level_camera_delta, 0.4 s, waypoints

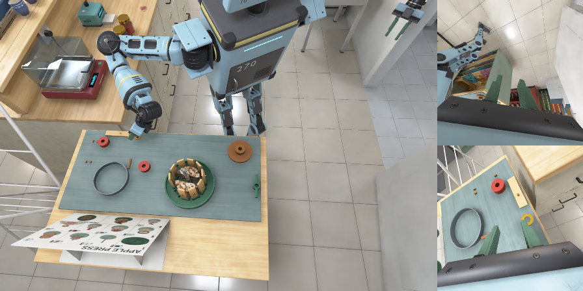R -427 945 554, -60 80 0, 24 19 95, 46. L 769 803 964, -31 88 -37, 75 -2 -66, 34. Base. Camera 1051, -4 89 45, 100 4 0

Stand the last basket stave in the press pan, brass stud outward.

R436549551529485539500 L500499500500500500500 B500500500
